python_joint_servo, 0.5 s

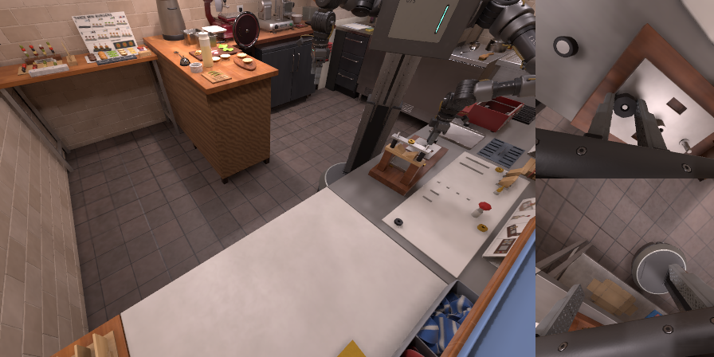R joints 120 51 -125 125 -71 9 -135, 430 -351 1186, 0 0 -100, -91 -42 0, 110. L joints 65 37 -118 127 -65 -41 87, 277 250 918, 0 0 -100, 100 2 0, 27. Torso joints 940. Base. Camera 1477 -88 1580, -64 -30 -71, -44 90 0
right.servo_j([2.098, 0.888, -2.175, 2.178, -1.240, 0.164, -2.353])
right.gripper.move(0.110)
left.servo_j([1.137, 0.652, -2.059, 2.221, -1.135, -0.723, 1.515])
left.gripper.move(0.027)
torso.move(0.940)
base.move(0.000, 0.000, 0.000)

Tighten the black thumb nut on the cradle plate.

right.servo_j([2.101, 0.888, -2.175, 2.177, -1.241, 0.167, -2.355])
left.servo_j([1.168, 0.640, -2.103, 2.225, -1.101, -0.715, 0.350])
left.gripper.move(0.000)
torso.move(0.938)
